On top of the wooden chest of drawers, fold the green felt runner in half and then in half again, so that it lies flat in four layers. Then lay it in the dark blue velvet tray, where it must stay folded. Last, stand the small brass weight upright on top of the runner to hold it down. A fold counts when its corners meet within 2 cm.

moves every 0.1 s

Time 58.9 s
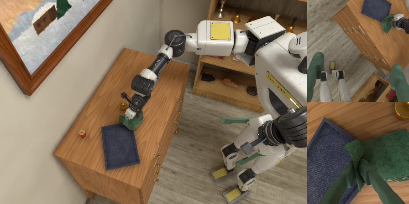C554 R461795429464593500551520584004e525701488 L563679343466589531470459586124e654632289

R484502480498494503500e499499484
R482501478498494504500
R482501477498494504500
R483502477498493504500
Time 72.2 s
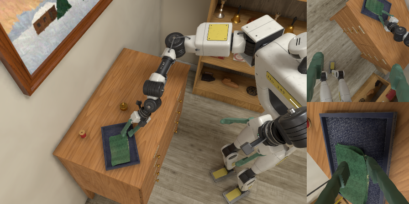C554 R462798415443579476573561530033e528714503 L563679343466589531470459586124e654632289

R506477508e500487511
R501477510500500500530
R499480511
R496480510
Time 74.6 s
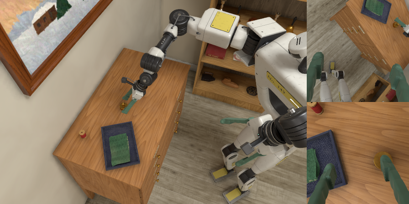C554 R458784454447584492491504600084e532695522 L563679343466589531470459586124e654632289

R495510529504495501500
R496513529e508503518
R498512523
R499506512
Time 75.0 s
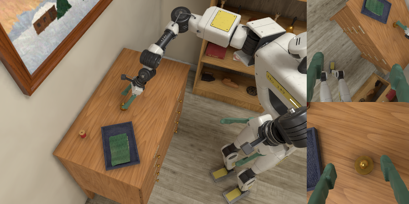C554 R456789466446584493487500599084e535696529 L563679343466589531470459586124e654632289

R500502503
hold
hold
R496510501500500500495
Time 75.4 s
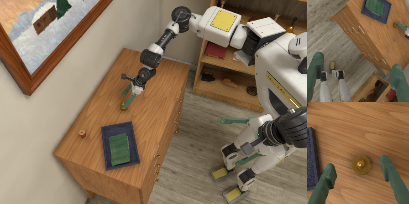C554 R456790466446584493487500599084e535696530 L563679343466589531470459586124e654632289

R493520502500500500490
R493523502
R493521502
R495519501
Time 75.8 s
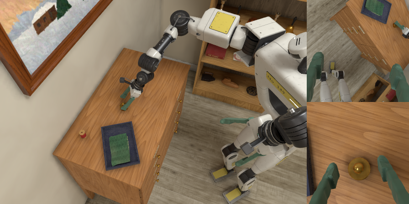C554 R453799467446584493487500599074e534701528 L563679343466589531470459586124e654632289

R497516500
R497514500
R498513500
R499508500
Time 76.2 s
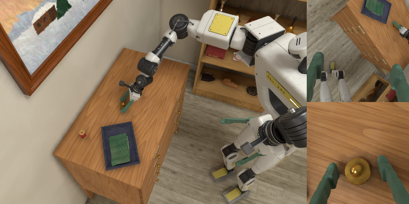C554 R452806467446584493487500599074e533704526 L563679343466589531470459586124e654632289

hold
hold
hold
R500500500500500500461
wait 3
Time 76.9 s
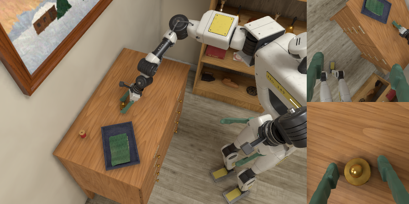C554 R452806467446584493487500599074e533705526 L563679343466589531470459586124e654632289

hold
hold
hold
hold
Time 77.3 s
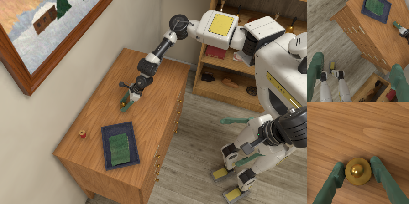C554 R452806467446584493487500599048e533705526 L563679343466589531470459586124e654632289

hold
hold
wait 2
R501487500
R501474500
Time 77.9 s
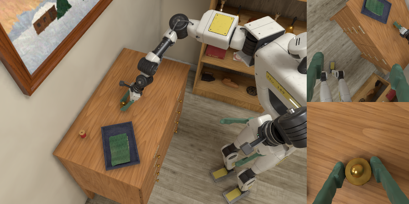C554 R452803467446584493487500599048e534704526 L562679343466589531470459586124e654632289

R501464499e502480506
R503463498
R502464492
R501468484
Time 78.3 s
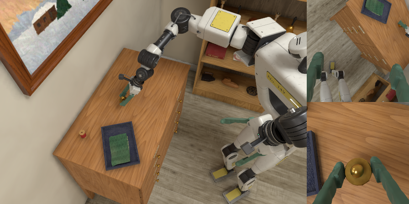C554 R453788465446584492487501599048e534696528 L563679343466589531470459586124e654632289

R499474470
R498479456
R498483449
R498487446e486492454
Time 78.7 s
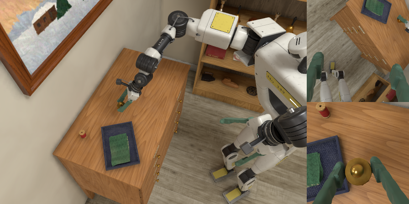C554 R452780446447584493487500599048e530693516 L563679343466589531470459586124e654632289

R499494448e488494452
R499499450
R499505453
R500510456
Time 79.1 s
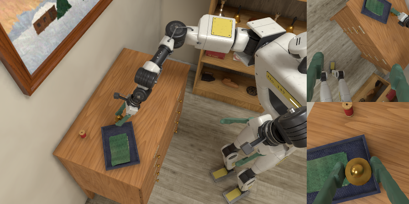C554 R452781425447584493487500599048e526693494 L563679343466589531470459586124e654632289

R500514457
R500515458
R501517461
R501518464
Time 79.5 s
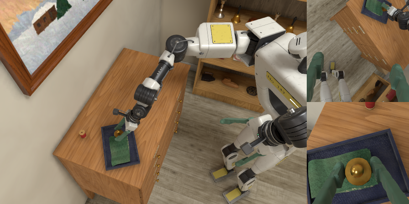C554 R452789407447584493487500599048e526698476 L563679343466589531470459586124e654632289

R501517474
R501515485
R500512492
R500512495
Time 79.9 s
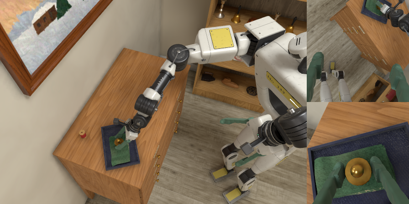C554 R452796400446584493487500599048e528704466 L563679343466589531470459586124e654632289

R500511498
R501512498
R501512499
R501511500
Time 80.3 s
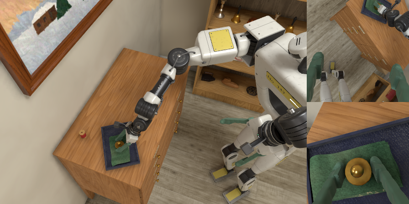C554 R452802399446584493487500599048e529708464 L563679343466589531470459586124e654632289

R500505500
R501501501
hold
hold
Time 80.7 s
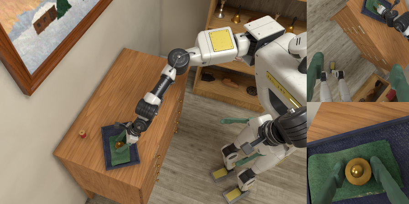C554 R452803399446584493487500599048e529709464 L563679343466589531470459586124e654632289

R500501500500500500528
hold
R500500500
hold
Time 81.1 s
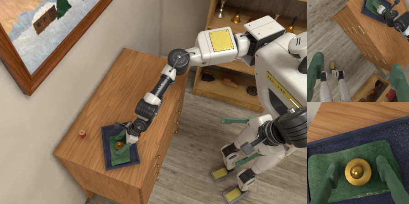C554 R452803399446584493487500599075e529709464 L563679343466589531470459586124e654632289

hold
hold
R500498500
R502489500
R504480501
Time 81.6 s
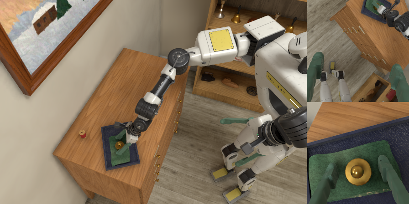C554 R452801399446584493487500599076e528708464 L563679343466589531470459586124e654632289

R504475501
R504473500501500499506e498480501
R505469500501500495500
R505464500501500491509
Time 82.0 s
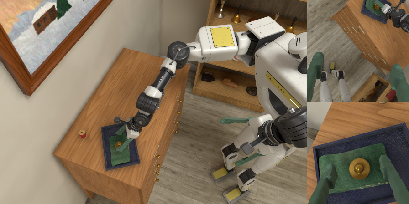C554 R455789400448585493487500599082e527699466 L563679343466589531470459586124e654632289

R506458501502500488500
R507456501502500486503
R506462500502500488500
R505472500501500491500
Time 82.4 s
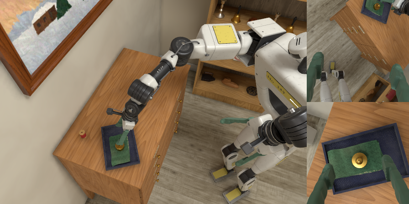C554 R457771400464593495486500599090e530688459 L563679343466589531470459586124e654632289

R503485500e505488486
Re504493492
hold
hold
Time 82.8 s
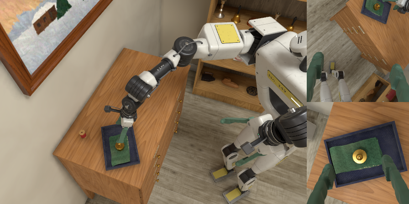C554 R458767400468595495487501599090e532685455 L563679343466589531470459586124e654631289

hold
hold
R499498500
R499498501
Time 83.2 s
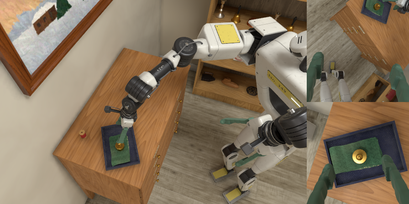C554 R458768400468595495487500599090e532685455 L563679343466589531470459586124e654631289

hold
hold
hold
hold
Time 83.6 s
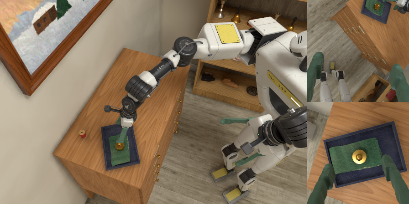C554 R457767400468595495487500599090e532685455 L563679343466589531470459586124e654631289

hold
hold
hold
hold
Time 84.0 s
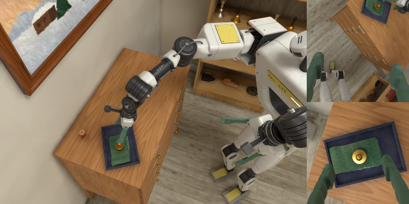C554 R457767400468595495487500599090e532685455 L563679343466589531470459586124e654631289

done
